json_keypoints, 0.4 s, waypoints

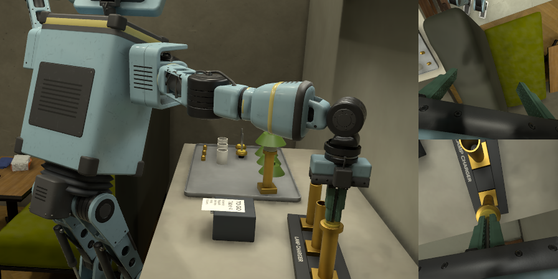R -138 -833 999, 0 1 -100, 44 -90 0, 7. L 353 249 1213, 0 0 -100, 0 100 0, 110. Base. Camera -955 -1035 1382, 81 51 -28, 54 -84 4
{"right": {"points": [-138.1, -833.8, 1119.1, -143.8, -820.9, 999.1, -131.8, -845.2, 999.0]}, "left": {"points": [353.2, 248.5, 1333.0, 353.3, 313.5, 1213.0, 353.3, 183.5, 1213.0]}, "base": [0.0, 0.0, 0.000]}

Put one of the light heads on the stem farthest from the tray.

{"right": {"points": [-138.0, -833.5, 1122.4, -142.2, -823.9, 1002.4, -133.3, -841.9, 1002.3]}, "left": {"points": [353.5, 249.0, 1332.5, 353.5, 314.0, 1212.5, 353.5, 184.0, 1212.5]}, "base": [0.1, 0.0, 0.000]}
